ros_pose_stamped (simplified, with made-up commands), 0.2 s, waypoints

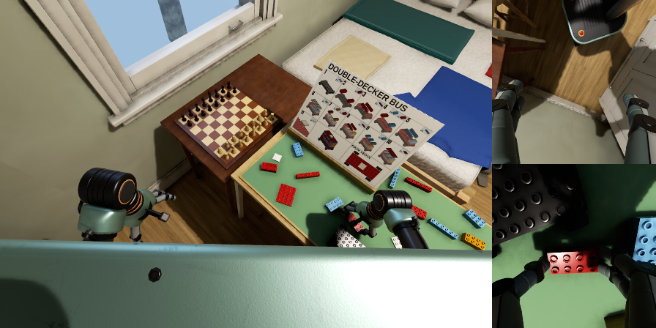R 312 -396 33, 0 0 -100, 86 51 0, 58, tips 0 -38 145, 12 36 146, -12 36 146. L 258 257 241, 0 0 -100, -93 36 0, 126, tips 0 75 145, 12 -74 147, -12 -74 147. Base. Camera 115 1 862, 46 1 -89, 2 -100 0
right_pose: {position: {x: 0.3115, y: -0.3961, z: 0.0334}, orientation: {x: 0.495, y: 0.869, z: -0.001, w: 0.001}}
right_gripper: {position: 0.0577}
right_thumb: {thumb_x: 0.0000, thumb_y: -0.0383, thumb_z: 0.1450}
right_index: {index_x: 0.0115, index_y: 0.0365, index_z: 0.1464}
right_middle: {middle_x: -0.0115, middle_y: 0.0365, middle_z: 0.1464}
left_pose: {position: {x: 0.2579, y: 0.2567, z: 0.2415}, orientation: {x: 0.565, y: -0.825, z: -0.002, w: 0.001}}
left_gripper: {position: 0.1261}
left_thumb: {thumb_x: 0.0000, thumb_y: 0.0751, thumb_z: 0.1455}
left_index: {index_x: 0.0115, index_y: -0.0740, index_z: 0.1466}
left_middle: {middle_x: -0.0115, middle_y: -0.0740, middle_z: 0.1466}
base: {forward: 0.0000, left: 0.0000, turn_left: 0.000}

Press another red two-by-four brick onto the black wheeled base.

right_pose: {position: {x: 0.3113, y: -0.3962, z: 0.0339}, orientation: {x: 0.495, y: 0.869, z: -0.001, w: 0.001}}
right_gripper: {position: 0.0427}
right_thumb: {thumb_x: 0.0000, thumb_y: -0.0067, thumb_z: 0.1353}
right_index: {index_x: 0.0115, index_y: 0.0095, index_z: 0.1394}
right_middle: {middle_x: -0.0115, middle_y: 0.0095, middle_z: 0.1394}
base: {forward: 0.0001, left: 0.0000, turn_left: 0.000}
